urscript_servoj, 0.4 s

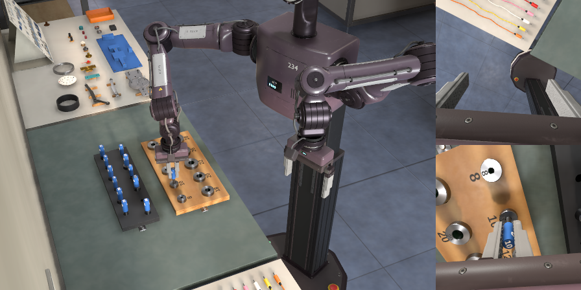R joints 87 56 -113 109 -66 -10 87, 410 -250 60, 0 0 -100, 82 -57 0, 14. L joints 162 47 -147 108 -84 41 130, 428 322 400, 0 0 -100, 0 -100 0, 110. Torso joints 879. Base. Camera 1320 921 1350, -55 -56 -62, -71 70 -1
servoj([1.5125, 0.9705, -1.9727, 1.9031, -1.1512, -0.1795, 1.5121]) # right
rq_move(223) # right
servoj([2.8288, 0.8234, -2.5609, 1.8821, -1.4655, 0.7111, 2.2604]) # left
rq_move(0) # left
set_torso([0.879])
set_base([0.000, 0.000, 0.0000])

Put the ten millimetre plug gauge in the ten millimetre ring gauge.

servoj([1.5048, 0.9699, -1.9745, 1.8964, -1.1426, -0.1842, 1.5049]) # right
rq_move(255) # right
set_base([0.000, 0.000, -0.0001])
